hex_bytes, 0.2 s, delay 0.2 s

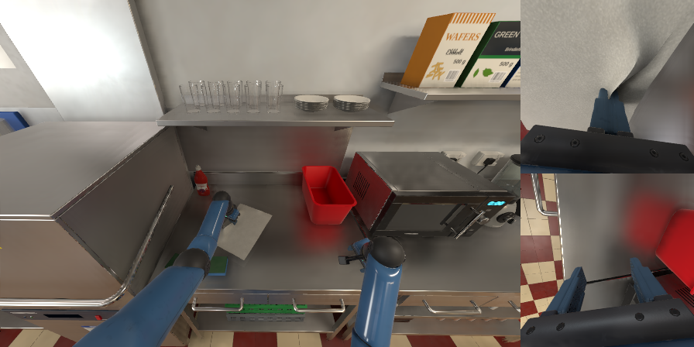R 362 626 344, 16 90 41, -33 -34 88, 66. L -142 756 621, 14 96 23, -88 1 48, 2. Camera 773, 0 58 82, 100 0 0

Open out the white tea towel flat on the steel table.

8008008008008008004C47B67E76FC800800800FBF
